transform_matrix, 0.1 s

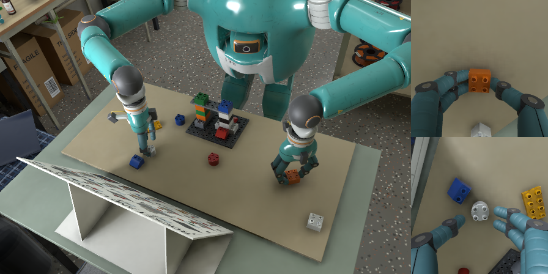R 558 -148 53, 0 0 -100, -90 -44 0, 43, tips 0 -31 145, 12 30 146, -12 29 146. L 515 262 34, 0 0 -100, -54 84 0, 27, tips 0 22 145, 12 -22 146, -12 -22 147. Base. Camera 1056 305 784, -59 -31 -75, -38 92 -8
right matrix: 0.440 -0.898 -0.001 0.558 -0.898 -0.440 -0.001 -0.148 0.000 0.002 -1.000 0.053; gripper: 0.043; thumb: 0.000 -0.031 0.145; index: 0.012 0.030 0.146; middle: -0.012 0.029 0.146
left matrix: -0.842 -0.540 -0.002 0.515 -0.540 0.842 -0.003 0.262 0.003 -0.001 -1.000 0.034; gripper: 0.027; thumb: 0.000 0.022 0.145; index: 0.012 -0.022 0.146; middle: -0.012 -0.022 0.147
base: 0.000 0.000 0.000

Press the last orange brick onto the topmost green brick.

right matrix: 0.440 -0.898 -0.001 0.558 -0.898 -0.440 -0.001 -0.148 0.000 0.002 -1.000 0.054; middle: -0.012 0.028 0.146
left matrix: -0.842 -0.540 -0.002 0.515 -0.540 0.842 -0.002 0.262 0.003 -0.001 -1.000 0.042; gripper: 0.012; thumb: 0.000 0.012 0.141; index: 0.012 -0.014 0.144; middle: -0.012 -0.013 0.144
